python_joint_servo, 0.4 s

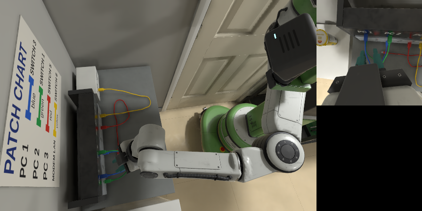R joints -82 82 96 82 -67 -57 -33, 841 383 207, 45 23 -86, 45 -89 0, 25. Torso joints 539. Base. Camera 779 457 919, -9 -41 -91, -99 -4 12
arm.servo_j([-1.434, 1.429, 1.674, 1.425, -1.163, -0.990, -0.575])
arm.gripper.move(0.025)
torso.move(0.539)
base.move(0.000, 0.000, 0.000)

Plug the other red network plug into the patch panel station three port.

arm.servo_j([-1.365, 1.385, 1.624, 1.626, -0.884, -1.359, -1.280])
arm.gripper.move(0.028)
torso.move(0.537)
base.move(0.000, 0.000, 0.001)
